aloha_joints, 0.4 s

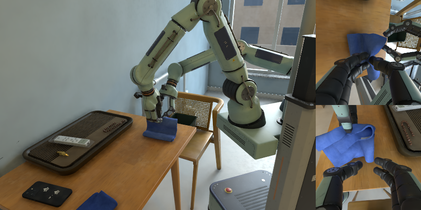R joints -48 84 26 53 -13 57 2, 308 534 813, -40 52 -75, 80 61 -1, 30, tips 0 -27 176, 15 25 178, -15 26 178. L joints 90 2 8 118 2 67 25, 197 580 863, 30 -30 -91, 68 -60 42, 0, tips 0 13 177, 15 -8 179, -15 -7 178. Torso joints 399. Camera -782 873 1384, 87 -26 -41, -30 -95 -4
[1.569, 0.041, 0.144, 2.066, 0.031, 1.161, 0.433, 0.00, 0.000, 0.013, 0.177, 0.015, -0.008, 0.179, -0.015, -0.007, 0.178, -0.831, 1.461, 0.446, 0.917, -0.224, 0.995, 0.034, 0.20, 0.000, -0.027, 0.176, 0.015, 0.025, 0.178, -0.015, 0.026, 0.178, 0.399]

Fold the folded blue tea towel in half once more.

[1.569, 0.042, 0.144, 2.065, 0.031, 1.163, 0.433, 0.00, 0.000, 0.001, 0.173, 0.015, 0.001, 0.175, -0.015, 0.000, 0.175, -0.889, 1.571, 0.444, 0.758, -0.224, 1.024, 0.030, 0.20, 0.000, -0.027, 0.176, 0.015, 0.026, 0.178, -0.015, 0.026, 0.178, 0.399]
